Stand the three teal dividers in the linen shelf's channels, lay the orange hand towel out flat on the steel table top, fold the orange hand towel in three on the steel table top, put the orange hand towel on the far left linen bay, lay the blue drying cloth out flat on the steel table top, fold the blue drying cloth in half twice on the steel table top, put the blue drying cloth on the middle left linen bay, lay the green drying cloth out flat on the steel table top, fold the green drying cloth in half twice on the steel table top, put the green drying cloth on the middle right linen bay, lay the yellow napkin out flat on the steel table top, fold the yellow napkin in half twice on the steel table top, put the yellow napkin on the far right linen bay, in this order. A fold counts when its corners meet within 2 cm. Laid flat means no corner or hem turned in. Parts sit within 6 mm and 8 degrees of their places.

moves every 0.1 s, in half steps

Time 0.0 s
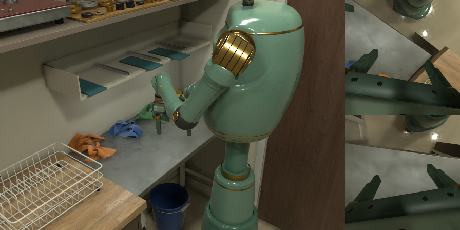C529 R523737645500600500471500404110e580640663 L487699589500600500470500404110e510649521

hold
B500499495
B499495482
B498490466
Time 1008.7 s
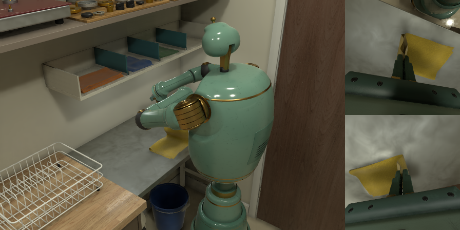C529 R490741669514599507552486584004e546673696 L512738654499598517447514416002e467689589

R513500517 L513500517 B500511500
R512498514 L512500514 B500509500
R509500510 L509498510 B500507500
R508500506 L506498507 B500505500
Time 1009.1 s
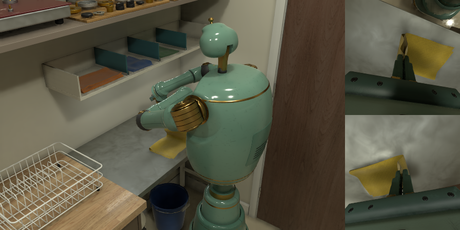C529 R489741669514599507552486584004e546673694 L512738654499598518447514416002e468690589

L503500505
R502498501 L502500501
hold
hold
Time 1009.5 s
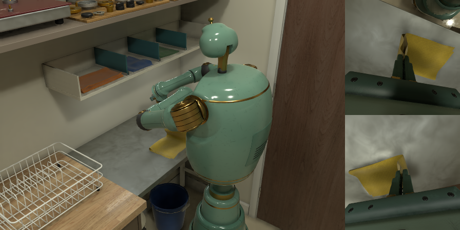C529 R490741669514599507552486584004e546672694 L512738655499598518447514416002e468690589

hold
hold
R499500496 L499500496 B500499500
R496500493 L496500493 B500496500
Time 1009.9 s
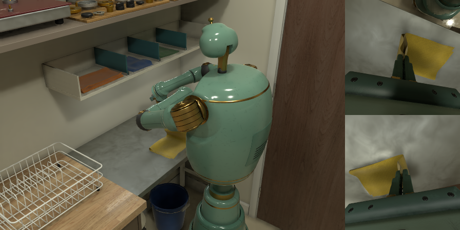C529 R489741669515599507552486584004e546673694 L512738654499598518447514416002e468690588

R493498489 L493498489 B500494500
R491498488 L493498487 B500492500
R488500485 L488500485 B500490501
R487500481 L485500481 B500489501
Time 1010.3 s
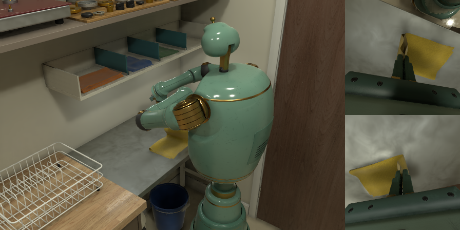C529 R489741669515599507552486584004e546673695 L512738654499598518448514416002e467690589

R484498479 L484500479 B500487500
R484498477 L484500477 B500486500
R484500477 L484500477 B501485501
R481500476 L483498475 B501484501
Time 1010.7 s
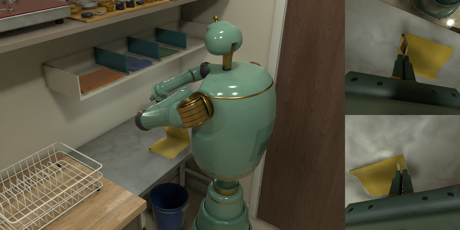C529 R489741669515599507552486584004e545673697 L512738654499598518448515416002e466690589

R481498474 L481498474 B500484501
R483498475 L481500476 B500485501
R486498477 L484500477 B500486500
R484500479 L484500477 B500487500
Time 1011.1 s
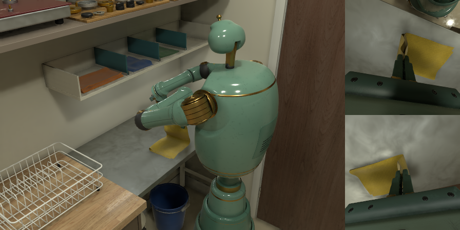C529 R489741669515599507552486584004e544673698 L512738654499598518448515416002e466690589

R485500481 L487500481 B500488501
R487500483 L488498485 B500489501
R490498486 L490498486 B500491500
R495498489 L493500489 B500494500
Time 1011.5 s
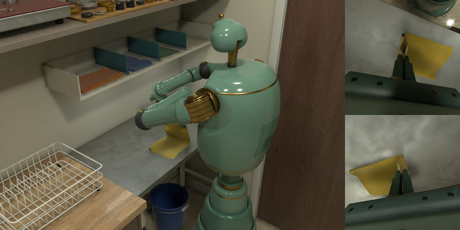C529 R489741669515599507552486584004e544673699 L512738654499598518448514416002e466690589

R496498493 L496500493 B500496500
hold
hold
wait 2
R503500503 L503500503
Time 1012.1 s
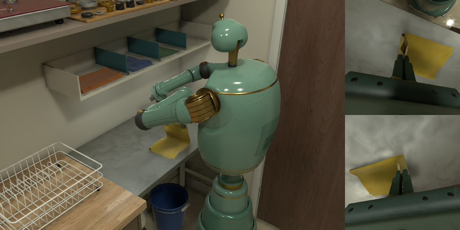C529 R489741669514599507552486584004e544673699 L512738654499598518448514416002e466690590

R506502507 L508502508498500500500
R509506512498500500500 L512506514
R513508517 L513508519499500502500
R515510519497500503500 L516510523497500503500
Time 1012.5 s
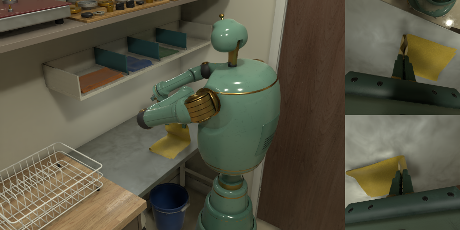C529 R491742671514599506552487585004e546674701 L514740657498599516448513416002e469690593

R518512520 L517512525
R516512521497500503500 L516514523499500502500
R515510519 L516514523499500502500
R516512521498500500500 L517514525497500503500
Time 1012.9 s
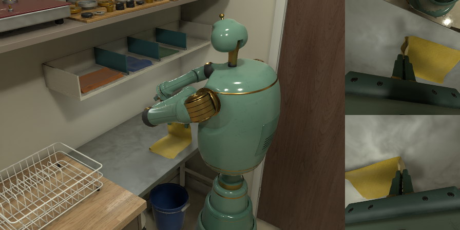C529 R494745676512599504552490585004e551676705 L517743663496599514448510415002e474690599

R516514521498500500500 L517514525
R514514521497500503500 L516516523499500502500
R513514517497500503500 L515518519499500502500
R513516517 L515520519498500500500
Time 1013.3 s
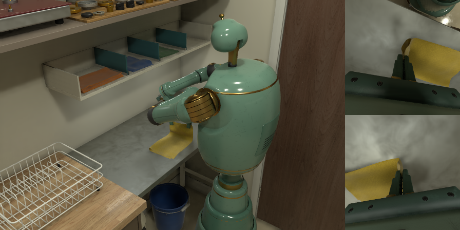C529 R497748680511599501552493585004e556678707 L521746668494599512448507415002e480691604

R511518518498500500500 L513522519498500500500
R510520516497500503500 L511522518499500502500
R510522514 L511524518499500502500
R512522515497500503500 L512526515497500503500
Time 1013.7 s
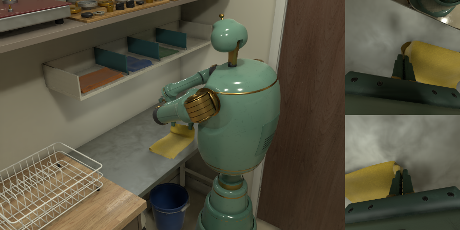C529 R499753684510600500553495585004e560681709 L523752672493599510448505415002e486693607

R512522515497500503500 L509524512
R512522515497500503500 L507524511499500502500
R510522516495500503500 L506524509
R512524514495500503500 L506522507498500500500
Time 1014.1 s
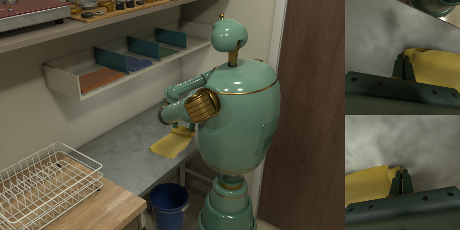C529 R502758687508600496553500585004e565684710 L525758675492599507448502415002e492695609

R512522514495500503500 L506518507498500500500
R506516509497500503500 L503516503499500502500
R504510507499500502500 L502510501
L502504500
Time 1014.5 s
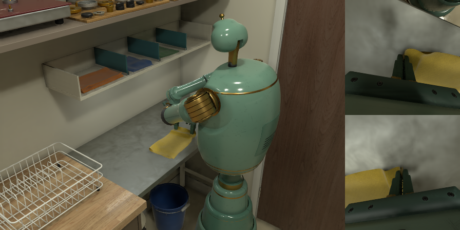C529 R503762690506600493553503585004e568687710 L526761676491599506447501415002e495696610

L500502498498500500500
L500500498
L500498500500500500500
hold
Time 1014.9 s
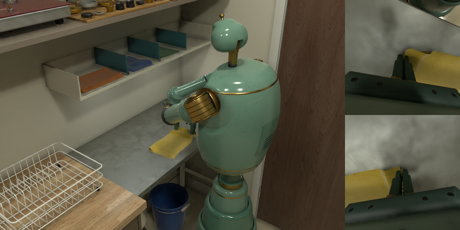C529 R504762690505600493553503585004e568687710 L526761676491599506447500415002e495696610

L500498500500500500514
L503498505
L509498510500500500526
L511498512498500500500
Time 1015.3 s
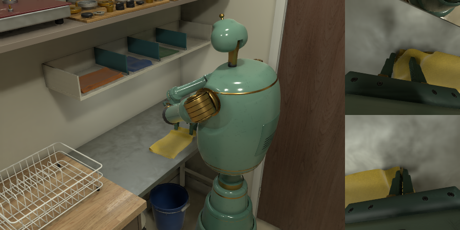C529 R504762690505600493553503585004e568687710 L527761677491599505447500415033e497695611

L509498512498500500517
L507498513
L507498513500500502500
hold
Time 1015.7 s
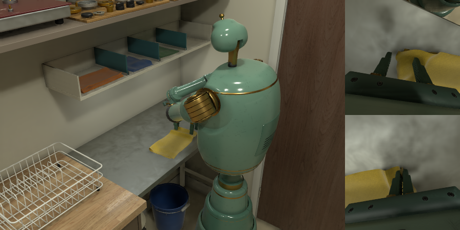C529 R504762690506600493553503585004e568687710 L528761680490599504447499415050e501694614

L502500501
L500500498500500500500
hold
L500498500500500500503
L500494500500500500503
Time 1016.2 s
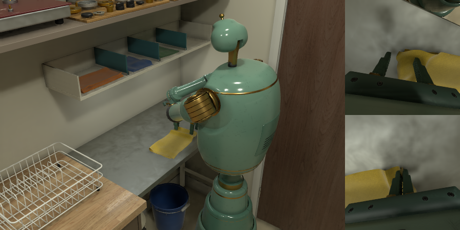C529 R504762690505600493553503585004e568687710 L528761680490599504447499415053e501694614

L500488498500500500495
L499482496
L499478496502500500500
L499476494
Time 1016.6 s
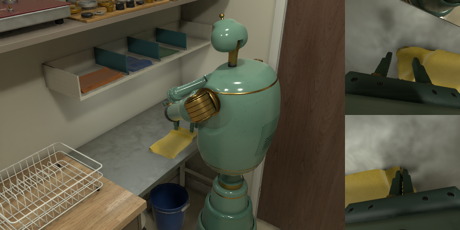C529 R504762690505600493553503585004e568687710 L528757679490599505447499415048e499693614

L499476494
L499480496500500498500
L501486498501500498503
L501492498
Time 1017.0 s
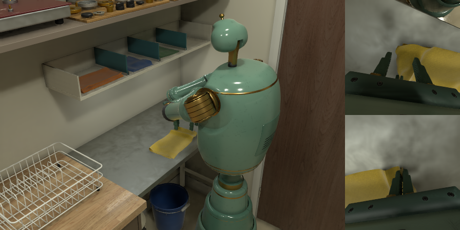C529 R504762690505600493553503585004e568687710 L528753679491599506447501415051e496692613

L501498498500500500495
hold
L502500500
hold
hold
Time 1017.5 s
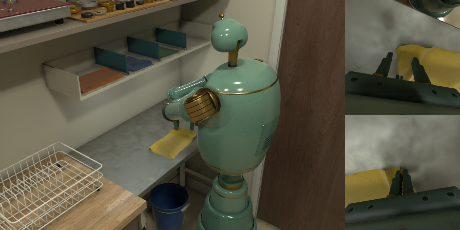C529 R504762690505600493553503585004e568687710 L528753679491599506447500415046e496692613

L493496487
R502500501 L485494475500502500500
L476494461
R502500501 L471494452500502500500
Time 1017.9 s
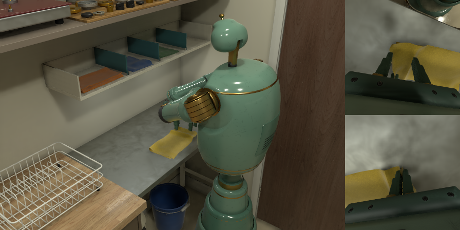C529 R504762690505600493553503585004e568687711 L525752674491599506447501415046e491693610

R502498501 L464492441
R502498501 L463492435498504500500
R500498502 L460496432498504500500
R500500502 L457498430498504500500
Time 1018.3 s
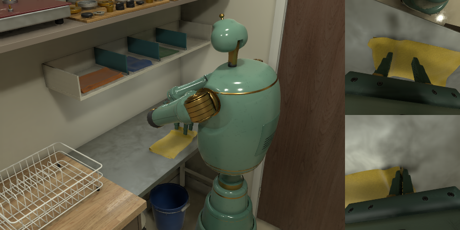C529 R504762691505600493553503585004e569687711 L518751662491599507445501417046e478694600

L459498430
L461500429498502500500
L460502432498504500500e456506435
L458506434
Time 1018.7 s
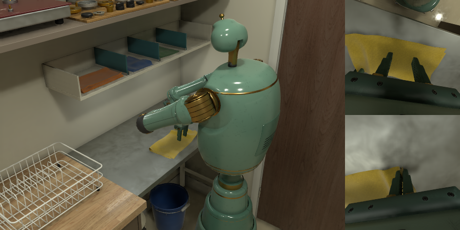C529 R504762691505600493553503585004e569687711 L509751645491599507442500418046e467694586

L458512434498504500500
L456516435500504500500
L460516442500504500500
L464516447498504500500
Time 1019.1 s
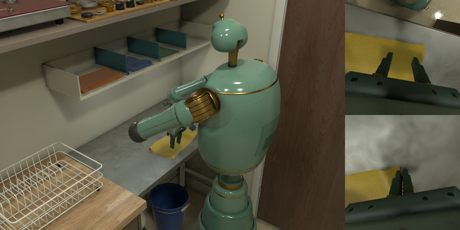C529 R504762691505600493553503585004e569687711 L500754632491599507440501420046e460695570

L473514459
L482510471
L492506485
hold
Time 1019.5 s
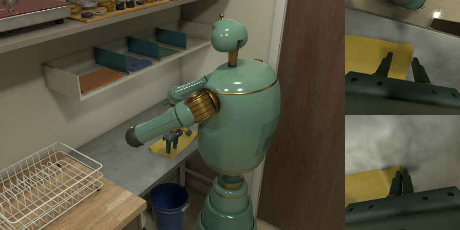C529 R504762691505600493553503585004e569687711 L495756625491599507439500421046e458695563

L500500500500502500500
hold
L501498498500500500500
hold
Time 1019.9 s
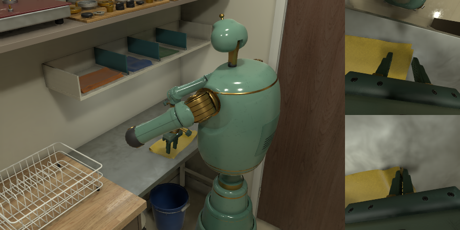C529 R504762691505600493553503585004e569687711 L495756625492599507438500421046e458695562

L500500500
L500500500500500500495
L505500495500500498500
L507500488497500497490
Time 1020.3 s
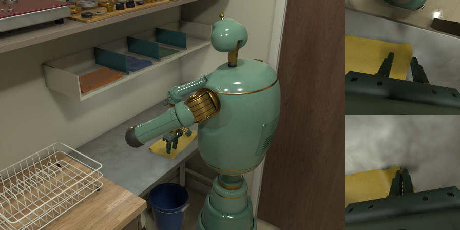C529 R504762691505600493553503585004e569687711 L496756625492599507439500421041e458695562

L510504483497500495500
L512506481495500495487
L513508480494500493500
L514512484494500493490
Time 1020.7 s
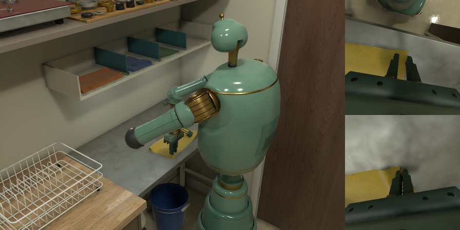C529 R504762691505600493553503585004e569687711 L498758621496600503439500421018e458696560

L513516486494500493500
L510518489497500495495
L505520495
L503518497
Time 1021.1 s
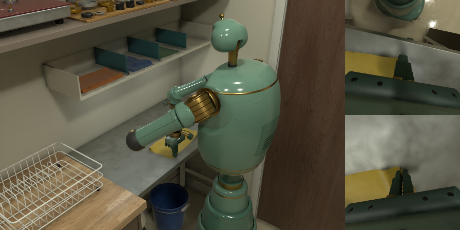C529 R504762691505600493553503585004e569687711 L500762619500600500439500421000e460698559

L502514500
L500510500
L500504500
hold
hold
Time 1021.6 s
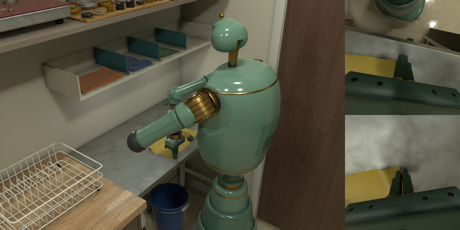C529 R504762691505600493553503585004e569687711 L500764619500600500439500421000e460699559

L500500498
L498502499
L495502497
L495500495
L492500494
